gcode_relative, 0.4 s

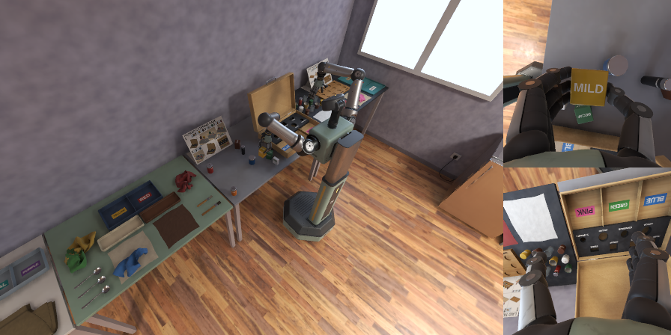R 499 -372 433, 0 0 -100, 0 100 0, 126, tips 0 -75 145, 23 74 147, 0 74 147, -23 74 147. L 437 309 191, -8 37 -93, 97 22 0, 45, tips 0 33 145, 23 -29 147, 0 -29 147, -23 -29 147. Base. Camera -627 1256 1618, 52 -40 -76, -62 -79 -1

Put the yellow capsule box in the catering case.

T1 G91 G1 X0.0 Y-0.4 Z-0.1
T2 G91 G1 X27.6 Y-46.5 Z1.0 A0.1 B-0.1 C-14.6 S29.9
